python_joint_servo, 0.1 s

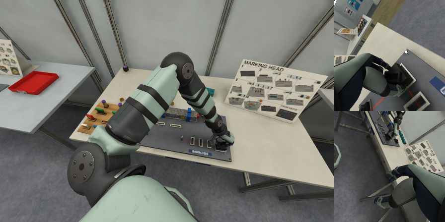R joints 149 36 -66 97 -69 -42 -80, 322 -485 183, 0 0 -100, 57 82 0, 51, tips 12 8 104, 20 71 105, 5 71 105, -8 34 56. L joints 116 3 25 99 -6 3 -56, 494 -10 49, 1 1 -100, -48 88 0, 29, tips 14 -9 104, 13 -65 105, 6 -38 53, -8 -36 47. Torso joints 778. Base. Head 40 52. Camera 112 46 654, 47 40 -78, 64 -76 0
right.servo_j([2.597, 0.623, -1.159, 1.692, -1.202, -0.728, -1.404])
right.gripper.move(0.051)
right.move_thumb(0.012, 0.008, 0.104)
right.move_index(0.020, 0.071, 0.105)
right.move_middle(0.005, 0.071, 0.105)
right.move_ring(-0.008, 0.034, 0.056)
left.servo_j([2.028, 0.049, 0.443, 1.726, -0.102, 0.046, -0.976])
left.gripper.move(0.029)
left.move_thumb(0.014, -0.009, 0.104)
left.move_index(0.013, -0.065, 0.105)
left.move_middle(0.006, -0.038, 0.053)
left.move_ring(-0.008, -0.036, 0.047)
torso.move(0.778)
base.move(0.000, 0.000, 0.000)
head.move(0.700, 0.901)

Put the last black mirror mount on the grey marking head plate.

right.move_thumb(0.012, 0.007, 0.105)
left.servo_j([2.005, 0.044, 0.437, 1.717, -0.108, 0.058, -0.984])
left.gripper.move(0.014)
left.move_thumb(0.015, -0.025, 0.102)
left.move_index(0.014, -0.050, 0.103)
left.move_ring(-0.008, -0.035, 0.047)
